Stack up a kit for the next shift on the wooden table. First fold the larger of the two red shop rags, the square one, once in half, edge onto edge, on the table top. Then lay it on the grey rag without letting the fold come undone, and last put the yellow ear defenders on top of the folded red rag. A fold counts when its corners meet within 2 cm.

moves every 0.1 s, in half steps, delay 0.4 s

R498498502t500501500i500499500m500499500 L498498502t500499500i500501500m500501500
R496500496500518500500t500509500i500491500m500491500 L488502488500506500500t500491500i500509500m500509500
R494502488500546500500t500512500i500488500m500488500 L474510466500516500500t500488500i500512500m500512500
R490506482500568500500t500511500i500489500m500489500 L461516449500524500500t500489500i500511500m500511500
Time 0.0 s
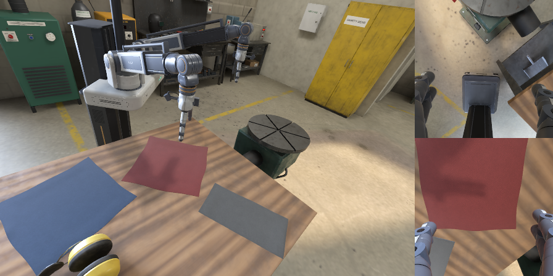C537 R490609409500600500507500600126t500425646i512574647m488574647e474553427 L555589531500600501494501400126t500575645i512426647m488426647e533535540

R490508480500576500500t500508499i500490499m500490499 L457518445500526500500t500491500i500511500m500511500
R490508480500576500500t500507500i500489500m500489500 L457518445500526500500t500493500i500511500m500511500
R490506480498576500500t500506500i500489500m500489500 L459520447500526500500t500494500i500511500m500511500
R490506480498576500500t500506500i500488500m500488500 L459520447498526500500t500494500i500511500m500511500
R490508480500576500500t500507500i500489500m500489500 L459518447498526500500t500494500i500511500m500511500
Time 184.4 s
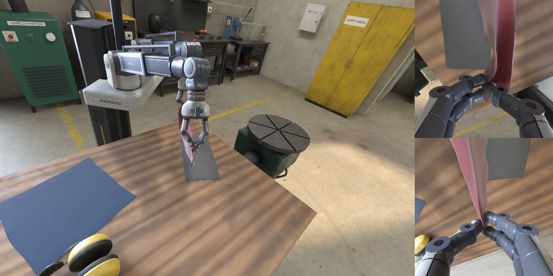C537 R502605380507594468599498516000t500492647i512507648m488507648e481552418 L492605443502600500401502484000t500508645i512495646m488496647e478549464

R546492509506496474500 L546494511504500474500
R560490511508494468500 L558492513506502466500
R560490513508494466500 L560492511506502466500
R560490511508494466500 L558492511505500464500
R558490511506494466500 L560492513505500464500
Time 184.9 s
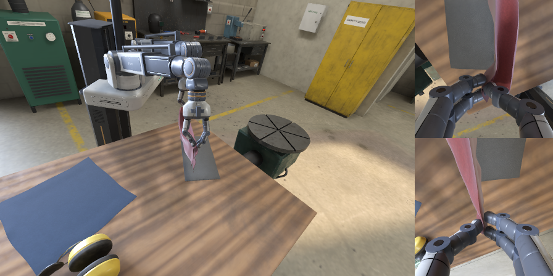C537 R505604380513594469598492517000t500492647i512507648m488507648e481552418 L495605443507600501402507484000t500508645i512495646m488496647e478549464

R560490513506494466500 L560492513505500464500
R560490513507494464500 L560492513505500464500
R560492513507494464500 L560492513505500464500
R554492511506494466500 L556492511506500466500
R536494507504496478500 L538494509504500478500
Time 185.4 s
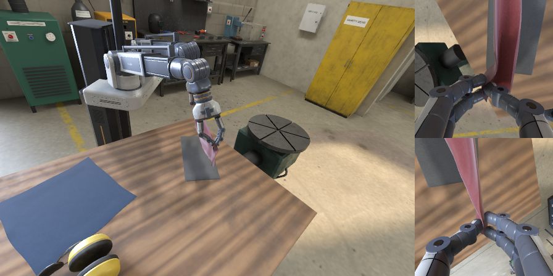C537 R521603383539589475591465520000t500492647i512507648m488507648e481553416 L510603446536593506408536485000t500508645i512495646m488496647e477550464

R514494504
hold
hold
hold
hold
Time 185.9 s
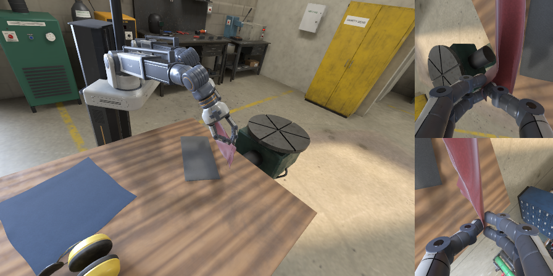C537 R534601385560578481580443521000t500492647i512507648m488506648e481557415 L523601448557582509419558487000t500508645i512496646m488496647e476555464

hold
hold
hold
hold
hold
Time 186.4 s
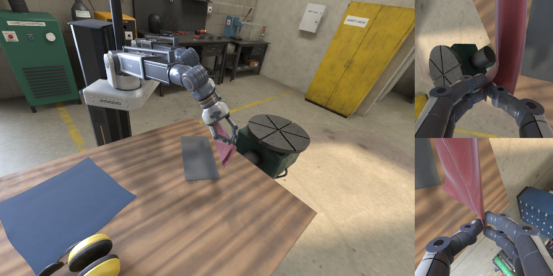C537 R533601385561577482579443521000t500492647i512507648m488506648e481558415 L523601448557582509420558487000t500508645i512496646m488496647e476556464

hold
hold
hold
hold
R486512500498502510500 L484514500498500510500
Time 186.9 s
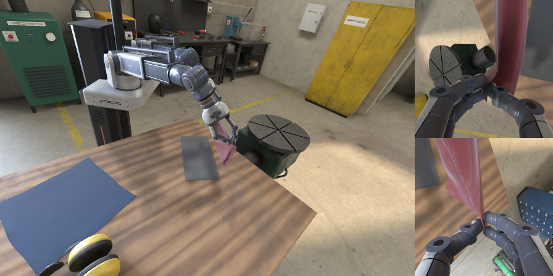C537 R533601385561577482579443521000t500492647i512507648m488506648e481558415 L523601448557582509420558487000t500508645i512496646m488496647e476556464

R472528496496502522500 L472530498496500522500
R464538497494504528500 L464538497496500528500
R466538494494504528500 L464536497496500530500
R468536496494506528500 L466536496494500530500
R470534496496504530500 L470534498494500530500
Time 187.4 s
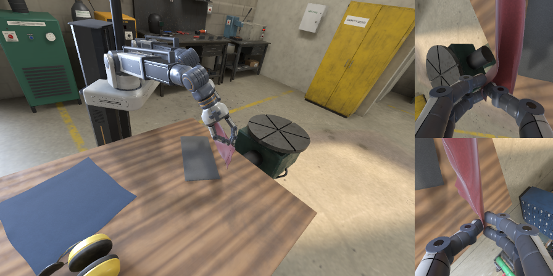C537 R532603385557580481582447521000t500492647i512507648m488506648e481558415 L522604447554584509417554486000t500508645i512496646m488496647e476556464

R472530496496504530500 L472532500494502530500
R476528496496504528500 L474528500494502528500
R476524498494504524500 L474524498496500526500
R474522498494504522500 L472522498496500522500
R470518496496504518500 L470518498496500520500
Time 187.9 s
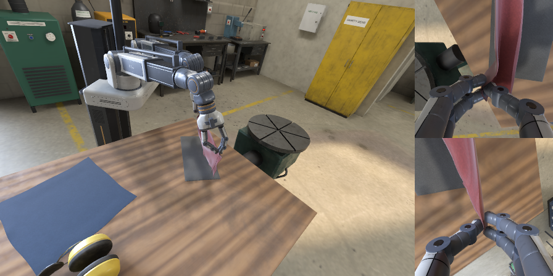C537 R523613383535591476593469520000t500492646i512507648m488507648e485561416 L513614446531595505406531484000t500508645i512496646m488496647e481559464

R466514494498504516500 L466514498496500516500
R464510495498502514500 L464512497498500514500
R464510497498502514500t500529482 L464512497498500512500
R464510497498502512500 L464512499498500512500
R466510496496502512500 L466510498498500512500
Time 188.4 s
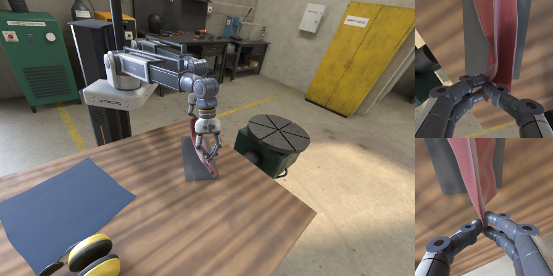C537 R516620382516595473598488517000t500492646i512507648m488507648e489564417 L506620445511599502402511484000t500508645i512495646m488496647e485562465

R478506496 L476506500498500508500
hold
hold
R498496502
hold
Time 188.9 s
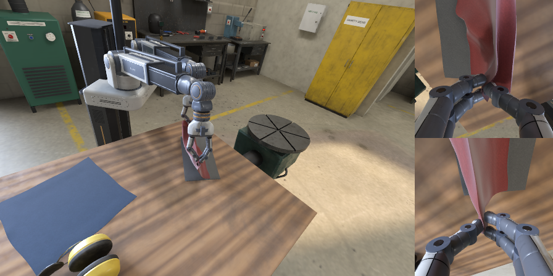C537 R507623381505595471599500516000t500493646i512507648m488507648e487566417 L497624443501600500401501484000t500508645i512495646m488496647e483565465

hold
hold
hold
hold
hold
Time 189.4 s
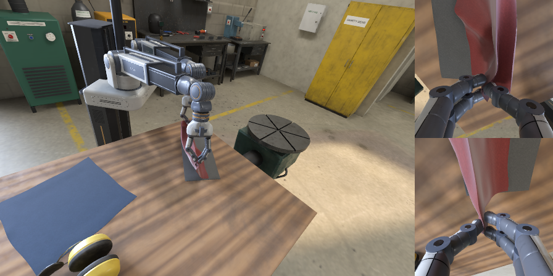C537 R506624381505595470599500516000t500493646i512507648m488507648e487567417 L496624443500600500401500484000t500508645i512495646m488496647e483565465

hold
hold
hold
hold
hold
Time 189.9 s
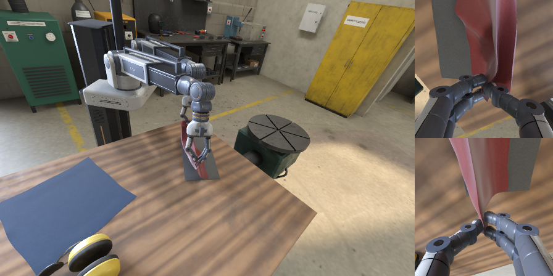C537 R506624381505595470599500516000t500493646i512507648m488507648e487567417 L497624443500600500401500484000t500508645i512495646m488496647e483565465

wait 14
R488472500502500502500 L486472502498500502500
R474450500504500504500 L474450502494502504500
R466436500506500506500 L464436503492502504500
R464438501506500506500 L464440503492500504500
R464444497504502508500 L462446501494500504500
R460456497502502508500 L460458501496500506500
R454470495500502508500 L454472499496500506500
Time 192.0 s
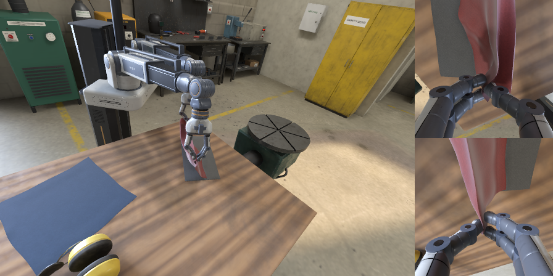C537 R504619380503596472599501516000t500493646i512507648m488507648e486563416 L494619443499600498401498484000t500508645i512495646m488496647e482561466

R450482495500500508500 L450484497496500508500
R448488493500500508500 L446490495498500508500
R450490493498500508500 L450492495498500508500
R466492496 L468494498
R486494500
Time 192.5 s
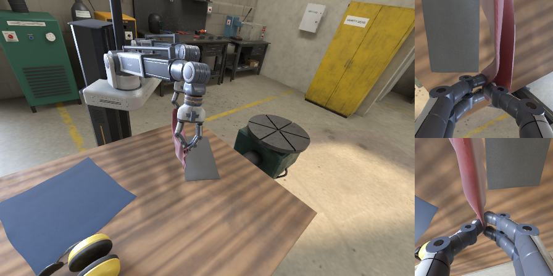C537 R494608380497597475599507515000t500493646i512507648m488507648e481554414 L484608443494600493402493484000t500508645i512495646m488496647e476552468

L498498502500502502500
L500498502
hold
hold
hold
